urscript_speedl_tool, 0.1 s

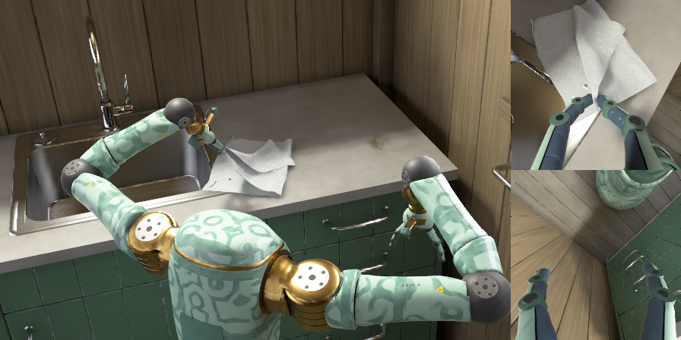R 246 869 1094, 0 100 0, -86 0 51, 83, tips 0 -50 96, 0 49 97. L -143 833 1466, 41 80 43, 72 0 -69, 0, tips 0 5 98, 0 -6 99. Camera 1856, -4 52 85, 100 7 0

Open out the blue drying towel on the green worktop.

speedl(in_tool([0.000, 0.000, 0.000, 0.00, 0.00, 0.00]), a=5) # right
rq_move(0) # right
set_thumb([0.000, 0.000, 0.000]) # right
set_index([0.000, 0.000, 0.000]) # right
speedl(in_tool([-0.073, -0.034, 0.048, 0.00, 0.00, 0.00]), a=5) # left
rq_move(255) # left
set_thumb([0.000, 0.000, 0.000]) # left
set_index([0.000, 0.000, 0.000]) # left
